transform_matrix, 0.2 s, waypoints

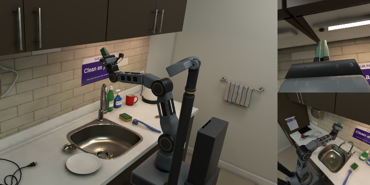R 628 -29 1511, 66 -3 75, -5 -100 0, 0. Camera -461 1254 1888, 49 -80 -36, -82 -56 11
matrix: -0.749 -0.047 0.661 0.628 0.035 -0.999 -0.031 -0.029 0.661 0.000 0.750 1.511; gripper: 0.000

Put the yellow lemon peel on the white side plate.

matrix: -0.728 -0.034 0.685 0.627 0.020 -0.999 -0.028 -0.029 0.685 -0.007 0.728 1.504
